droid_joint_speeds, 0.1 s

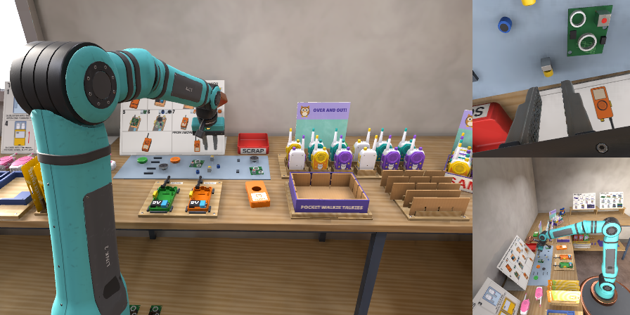R joints -41 4 107 7 50 -20, 568 474 61, 19 29 -94, -84 54 0, 24. Base. Camera 97 -479 523, 47 77 -43, 85 -53 -2

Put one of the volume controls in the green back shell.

[0.00, 0.01, 0.01, 0.01, -0.04, -0.02, 0.76, 0.000, 0.000, 0.00]
